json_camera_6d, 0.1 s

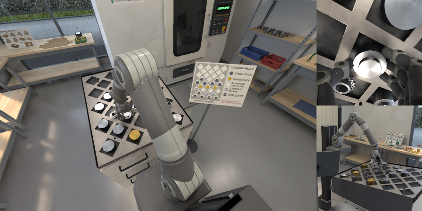R -250 74 921, -6 52 85, -99 6 -11, 68, tips 0 -45 176, 30 35 177, 0 46 178, -30 36 177. Base. Head -27 48. Camera 797, 0 -67 -74
{"arm": {"position": [-0.250, 0.074, 0.921], "rotation": [0.107, 0.854, -0.508, -0.992, 0.060, -0.108], "gripper": 0.068, "thumb": [0.000, -0.045, 0.176], "index": [0.030, 0.035, 0.177], "middle": [0.000, 0.046, 0.178], "ring": [-0.030, 0.036, 0.177]}, "base": [0.000, 0.000, 0.000], "head": [-0.472, 0.834]}

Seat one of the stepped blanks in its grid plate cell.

{"arm": {"position": [-0.242, 0.049, 0.890], "rotation": [0.106, 0.857, -0.504, -0.992, 0.058, -0.109], "gripper": 0.053, "thumb": [0.000, -0.015, 0.168], "index": [0.030, 0.023, 0.175], "middle": [0.000, 0.024, 0.174], "ring": [-0.030, 0.024, 0.175]}, "base": [0.000, 0.000, 0.000], "head": [-0.471, 0.833]}
